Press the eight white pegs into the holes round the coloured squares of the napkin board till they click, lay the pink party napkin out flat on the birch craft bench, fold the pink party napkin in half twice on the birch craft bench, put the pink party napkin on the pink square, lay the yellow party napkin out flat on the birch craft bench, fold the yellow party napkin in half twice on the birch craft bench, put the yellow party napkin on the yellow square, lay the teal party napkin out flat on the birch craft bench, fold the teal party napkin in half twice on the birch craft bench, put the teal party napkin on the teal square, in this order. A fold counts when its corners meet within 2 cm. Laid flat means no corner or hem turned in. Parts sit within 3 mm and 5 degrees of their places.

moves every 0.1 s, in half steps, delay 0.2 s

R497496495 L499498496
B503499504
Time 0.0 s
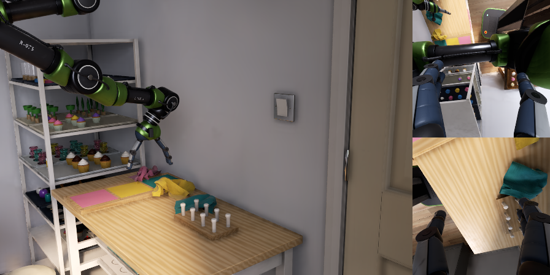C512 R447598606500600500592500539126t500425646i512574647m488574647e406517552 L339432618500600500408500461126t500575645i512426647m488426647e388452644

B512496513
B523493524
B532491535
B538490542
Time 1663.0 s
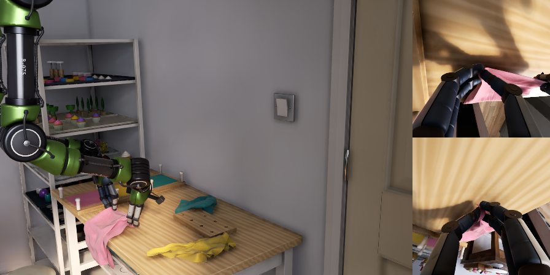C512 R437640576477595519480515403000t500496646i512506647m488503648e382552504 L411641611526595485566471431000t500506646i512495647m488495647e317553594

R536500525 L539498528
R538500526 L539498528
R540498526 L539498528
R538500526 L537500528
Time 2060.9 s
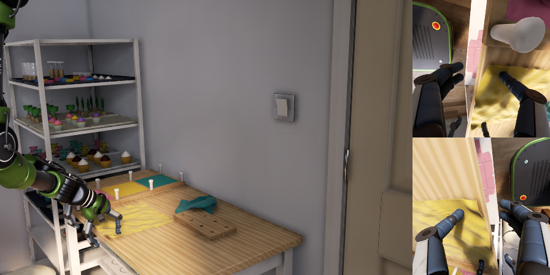C512 R414649566518596520416525452063t500460645i512540647m488540647e374550477 L385649603524596511573474564063t500541645i512460647m488461646e289550591

hold
Rt500502501
Rt500502500
hold
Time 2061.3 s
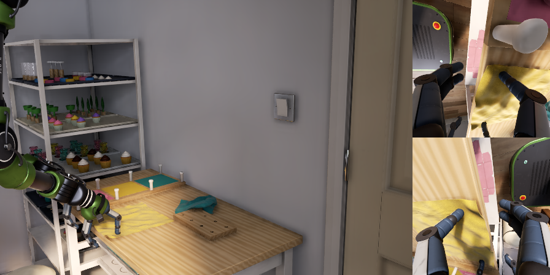C512 R413649565518596520416525452063t500460646i512540647m488540647e374550477 L385649603524596511573475564063t500541645i512460647m488461647e288550591

Rt500502500
R500502498 L496500499
R500496498 L496496499
R500488500t500501500 L498488500
R500478500500500502500 L500478500
R502470502t500499500 L502472500502498500500t500501500
R502468502500500498500 L502468502502498498500t500503500
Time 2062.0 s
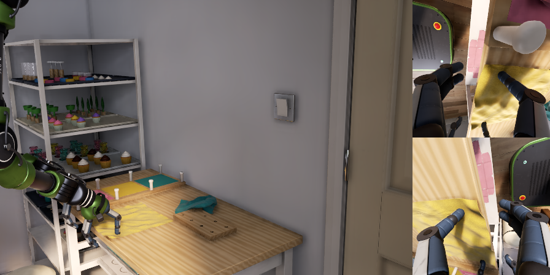C512 R413648565518597519416525452062t500461646i512540647m488540647e374550477 L384648603524597511573475564061t500539645i512460647m488461647e288550591

R504468503503500496500t500498500 L504468503503498496500
R505470503505500495500t500499500 L507470505505500495500
R509472506505500493500 L509472506505500493500
R509472506506500491500 L511472508505500493500
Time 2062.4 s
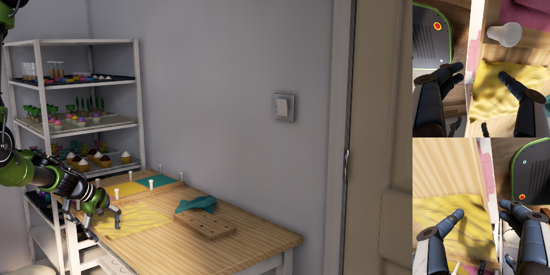C512 R413643566518596520416525452063t500460646i512540647m488540647e373549474 L385643603524596512572474564062t500540645i512460647m488461647e285549591

R509476506505500493500 L509474508505500493500
R507480505503500495500 L507478505505500493500
R505484505503500496500 L505484505
hold
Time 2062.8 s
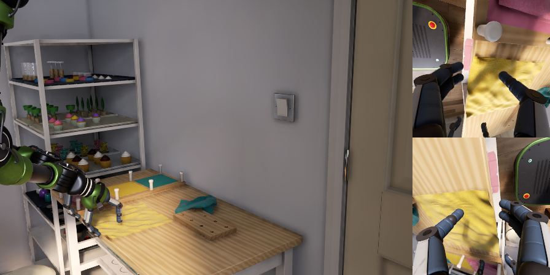C512 R415639567522595523417530453063t500459646i512540647m488540647e373549472 L387639604528595515571469563063t500541645i512460647m488461647e284549592

R500496500
hold
hold
Rt500505500i500495500m500495500 Lt500495500i500505500m500505500
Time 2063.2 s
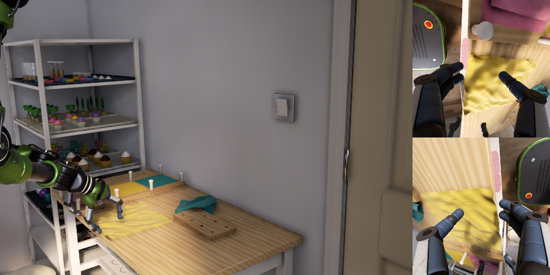C512 R416637567523594524418532453063t500459646i512540647m488540647e373548472 L387637605530594516570467563063t500541645i512460647m488461647e283548592

hold
Rt500505500i500495500m500495500 Lt500495500i500505500m500505500
Rt500505500i500495500m500495500 Lt500495500i500505500m500505500
Rt500504499i500497499m500497499 Li500503500m500503500
Rt500515497i500489498m500488498 Lt500485497i500511498m500511498
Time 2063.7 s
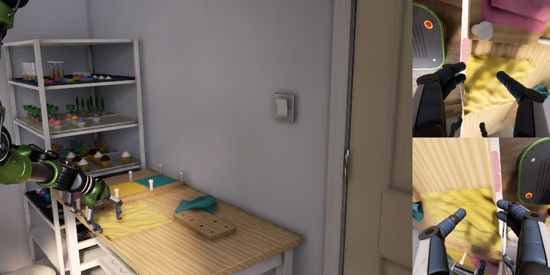C512 R416637567523594524418532453054t500464646i512535647m488535647e373548472 L387637605530594516570467563054t500536645i512465647m488465647e283548592

Rt500505499i500496499m500496499 Lt500495499i500504499m500504499
Rt500514497i500489498m500489498 Lt500485496i500512498m500512498
Rt500494501i500503501m500504501 Lt500506501i500497501m500497501
Rm500504501
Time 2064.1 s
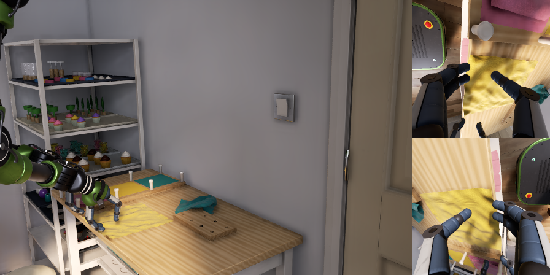C512 R416637567523594524418532453037t500474644i512528645m488527646e373548472 L387637605530594516570467563037t500526644i512472646m488472645e283548592

Rt500491502
Lt500504501
hold
hold
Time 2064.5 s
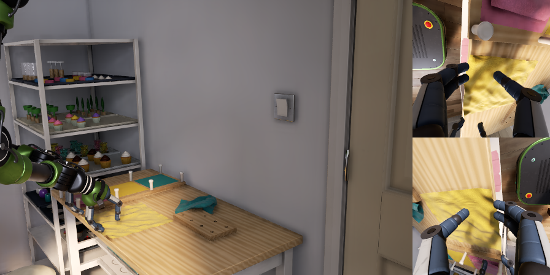C512 R416637567523594524418532453045t500469645i512530646m488530646e373548472 L387637605530594516570467563044t500532645i512470647m488470646e283548592

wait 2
R500502498 L500502498
R500506498 L500506498
R500510498500500498500 L500510500
R498514498 L500514500
R498514498 L500514500
R500514498 L500516498
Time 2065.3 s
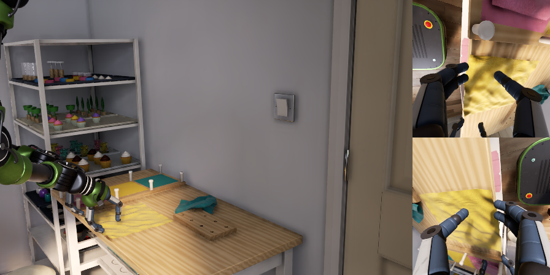C512 R416638567524594524418532453045t500468645i512531646m488530646e373549472 L387638605530594516570467563045t500532645i512470647m488470646e284549592

R500514498 L498516498
R501514496 L500516498
R500514498 L500514498
R500514498 L500514498
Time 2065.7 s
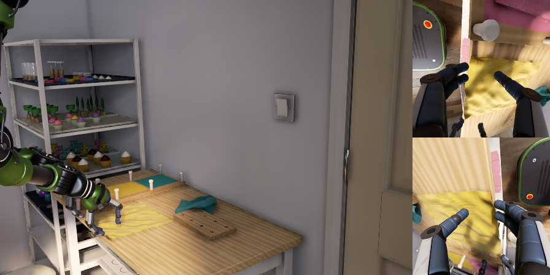C512 R416640567524594524418533453045t500468645i512531646m488530646e373549473 L388640605530594516570467563045t500532645i512470647m488470646e285549592

R500514498502502498500 L500514498500500498500
R500512498 L500516498
R501512496 L500516498
R500514498 L500514498
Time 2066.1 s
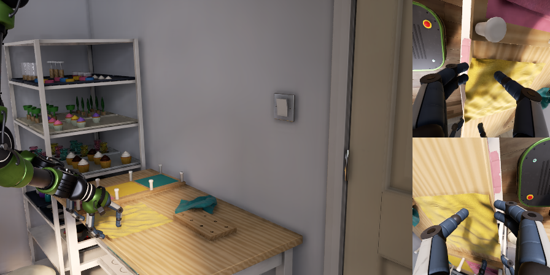C512 R416643567524594524418533454045t500468645i512531646m488530646e374549474 L388643605530594516570467563045t500532645i512470647m488470646e287549592

R500514498 L498514498
R500514498 L500514498
R500514498 L500514500
R500514498 L500514500
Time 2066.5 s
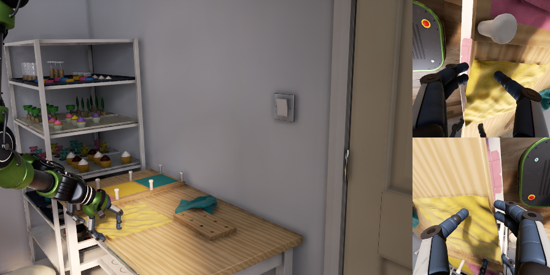C512 R416645566525594525418534455045t500468645i512531646m488530646e374550475 L388646605530594517570466563045t500532645i512470647m488470646e288550592

R498516498 L500512500
R498514500 L498514500
R500510500
R500506500 L498506500
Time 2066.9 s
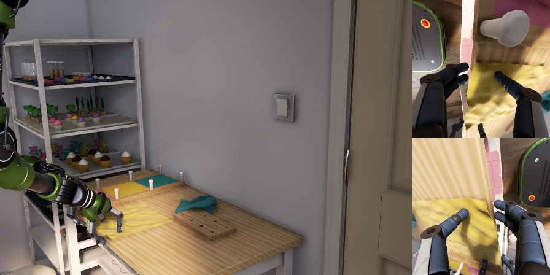C512 R417648566525594525418534455045t500468645i512531646m488531646e374550477 L388648605530594517570466563045t500532645i512470647m488470646e290550592

hold
hold
hold
hold
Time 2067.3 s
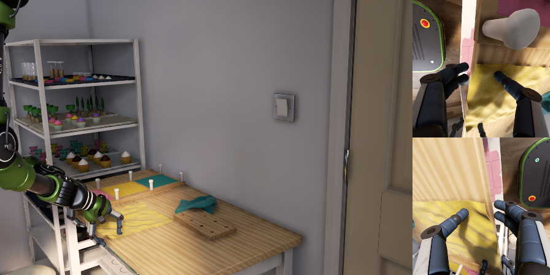C512 R417649566525594525418534455045t500468645i512531646m488530646e374550477 L388649605531594517570466563045t500532645i512470647m488470646e290550591

R500502500
hold
R498504500 L500502500
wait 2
Lt500500501
hold
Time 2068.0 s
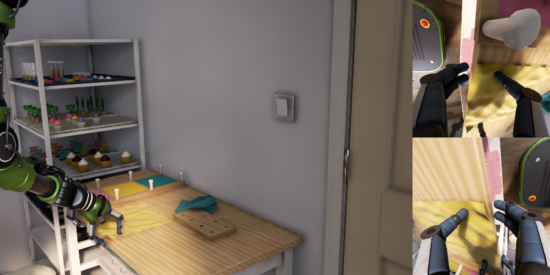C512 R416649566525594525418534455046t500468645i512531646m488531646e374550478 L388649605531594517570466563045t500532645i512470647m488470646e290550591

hold
R500502500
Rt500505500i500495500m500496500 Lt500494500i500505500m500505500
R498502500500500500500 L498502500500500498500
R498502500500500498500m500495500 L496502497i500505500
R495502497503500496500t500505500i500496500m500496500 L493504496503498496500t500498499i500501500m500501500
R495502495503500495500t500505500 L493502496503498495500t500487496i500508498m500507498
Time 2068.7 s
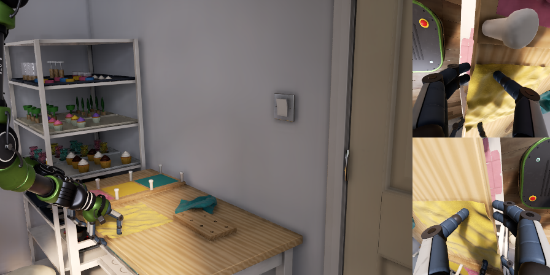C512 R416649566526593525418535455041t500470645i512527646m488528646e374550478 L388649605531593517570465563040t500530646i512473647m488473646e290550592

R495502495t500505500m500497500 L493502496503498495500t500476491i500516495m500516495
R496502497503500496500t500509498i500494499m500493499 L495500497503500496500t500467485i500524491m500524491
Rt500522492i500484495m500484495 Lt500474488m500520493
R498504498t500528487i500478492m500478492 L500504500t500487496i500512497m500513496
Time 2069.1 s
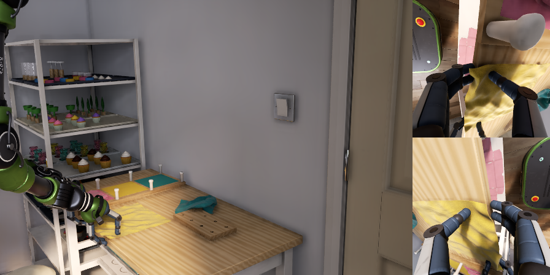C512 R416649566528592527419538455035t500472646i512524646m488524646e375550477 L387649604534592519568462562018t500518642i512483644m488481644e290550593

Rt500520492i500484495m500483494 Lt500502505i500505500m500507499
Rt500507499i500491498m500489498 Lt500509508i500501502m500502501
Rt500494505i500498500m500496500 Lt500512508i500498502m500500502
Rt500488507i500502502m500501502 Lt500512508i500498502m500499502
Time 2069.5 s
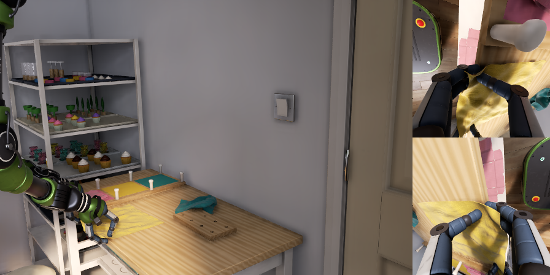C512 R415649565529592528419539456005t500493637i512513644m488516644e376550476 L386648604534592520568461562000t500501635i512489643m488488643e289550593

Rt500486507i500504502m500502501
Lt500508505i500498501m500500501
Lt500507504
Lt500507504
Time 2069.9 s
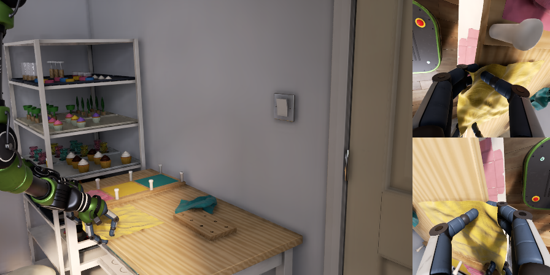C512 R415648565529592528419539456016t500484643i512517646m488518646e376550476 L386648604535592520568461562004t500508641i512487645m488485646e289550593

Lt500507504m500501500
hold
Li500499501m500501500
Lt500506503
